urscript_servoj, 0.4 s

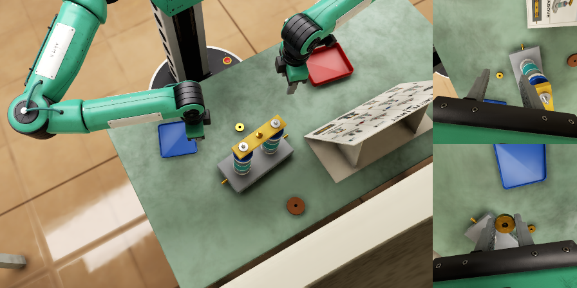R joints 74 53 -85 123 -102 88 4, 468 -219 182, 0 1 -100, -91 41 0, 31. L joints 89 30 -87 111 -90 92 -30, 507 67 275, 0 0 -100, 93 -36 0, 50. Torso joints 653. Base. Camera 875 -342 1155, -33 15 -93, 51 86 -5
servoj([1.2905, 0.9311, -1.4807, 2.1483, -1.7878, 1.5402, 0.0681]) # right
rq_move(183) # right
servoj([1.5576, 0.5177, -1.5229, 1.9406, -1.5737, 1.6103, -0.5172]) # left
rq_move(139) # left
set_torso([0.653])
set_base([0.000, 0.000, 0.0000])

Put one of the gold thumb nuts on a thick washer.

servoj([1.3796, 0.8984, -1.4154, 2.0541, -1.6769, 1.6247, -0.0004]) # right
rq_move(211) # right
servoj([1.4931, 0.5638, -1.5669, 2.0417, -1.6498, 1.5665, -0.4623]) # left
set_base([0.000, 0.000, 0.0001])
